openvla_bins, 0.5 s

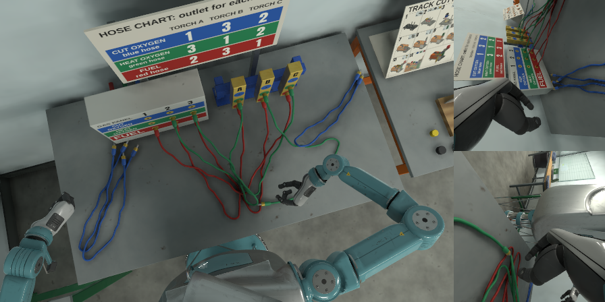R 187 143 1170, -69 -3 72, -26 94 -21, 10, tips 15 29 124, 15 65 126, 7 44 74. L -498 150 1006, -45 -31 84, -71 69 -13, 10, tips 15 -29 124, 15 -64 126, 7 -43 74. Base. Camera 1274, 0 -19 -98

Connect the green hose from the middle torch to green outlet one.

130 152 151 126 116 66 28 128 128 128 128 128 128 128 128 128 128 128 128 128 128 128 27 128 128 128 128 128 128 128 128 128 128 128 128
